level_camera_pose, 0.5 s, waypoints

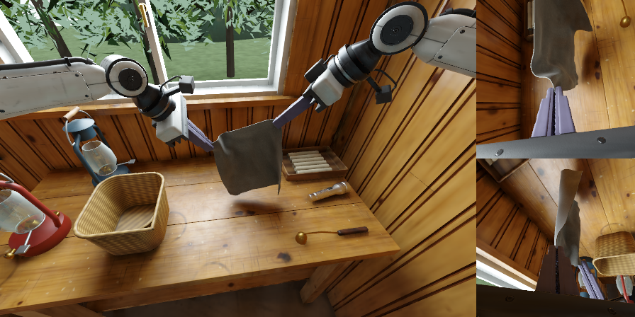R 108 233 424, -50 79 36, -51 7 -86, 2. L -87 312 426, 43 83 35, 20 29 -94, 2. Camera 559, 0 64 76, 100 0 0
R527558356450579536449507414002 L478578357543583535520529406002

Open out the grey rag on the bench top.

R523565363443577531480523405000 L472575359526589537515534407000
